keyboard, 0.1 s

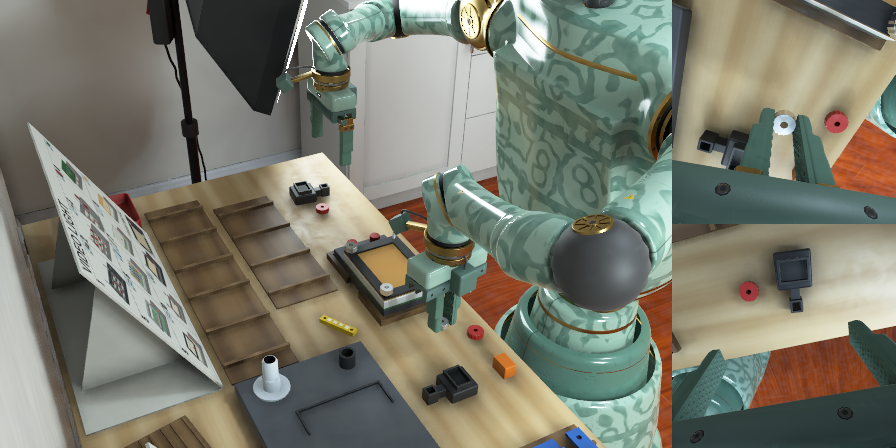R -13 707 1285, -1 100 0, -44 0 90, 110. L 151 764 862, 0 100 0, 82 0 57, 18. Base. Camera 825, 0 57 82, 100 1 0

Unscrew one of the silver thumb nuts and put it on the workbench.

L> f9 s1 e2 x8
